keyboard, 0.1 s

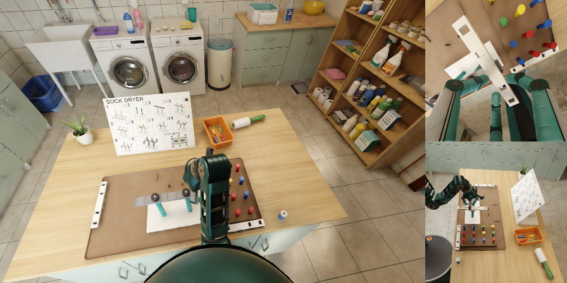R -41 620 308, 0 100 0, 64 0 -77, 37, tips 0 -25 153, 26 15 153, -22 13 153. Base. Head 5 49. Camera 1693, 0 75 66, 100 0 0

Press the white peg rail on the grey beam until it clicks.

> f1 w5 x7 thumb 0 2 0 middle 1 -1 0
